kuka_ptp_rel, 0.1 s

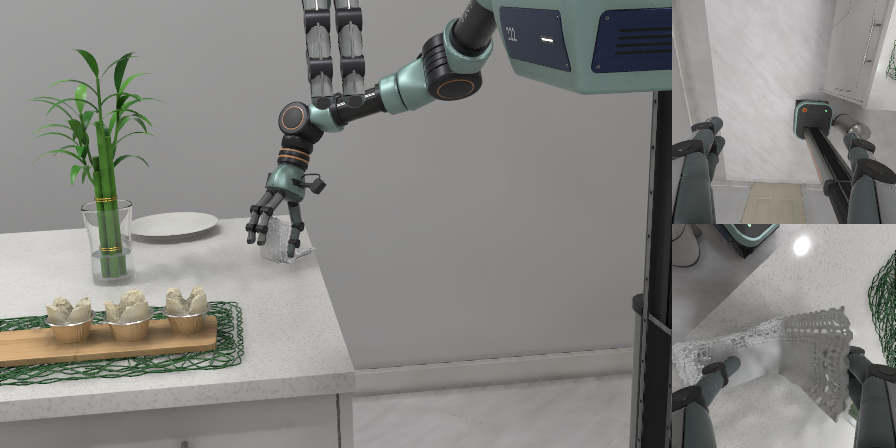R joints 0 54 59 87 -69 -86, 424 -567 952, 29 35 -89, 57 68 46, 94, tips 0 -57 145, 12 54 147, -12 55 147. L joints -6 142 117 -43 63 -72, 409 362 1343, 0 0 -100, 0 -100 0, 126, tips 0 75 145, 12 -74 147, -12 -74 147. Torso joints 906. Camera 485 1097 1415, -10 -96 -25, -99 12 -4

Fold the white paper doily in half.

R: PTP_REL {A1 1.29, A2 -0.31, A3 -3.89, A4 2.82, A5 -1.20, A6 -4.13}
R: GRIP(79.5)
R: SET_thumb({thumb_x 0.0, thumb_y 2.0, thumb_z 0.2})
R: SET_index({index_x 0.0, index_y -3.5, index_z 0.0})
R: SET_middle({middle_x 0.0, middle_y -3.0, middle_z 0.0})
L: PTP_REL {A1 -0.04, A2 0.11, A3 -0.01, A4 0.10, A5 -0.06, A6 -0.04}
